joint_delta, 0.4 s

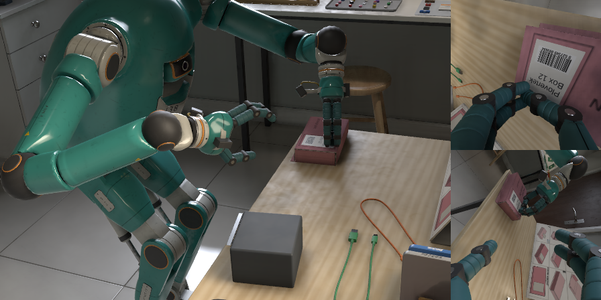R joints 17 66 25 120 115 -56 -32, 471 -264 150, 46 81 -37, 36 22 91, 79, tips 0 -48 146, 12 47 147, -12 47 147. L joints 86 32 -39 91 66 -81 -10, 570 -59 50, 16 -52 -84, -25 80 -54, 0, tips 0 2 143, 12 -3 146, -12 -3 146. Torso joints 350. Base. Camera 915 -1310 725, -39 79 -47, 91 41 -8

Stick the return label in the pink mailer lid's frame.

R500500500500500500500501t500501500i500500500m500500500 L495500497510496500507500t500494497i500507497m500507497 B500500500
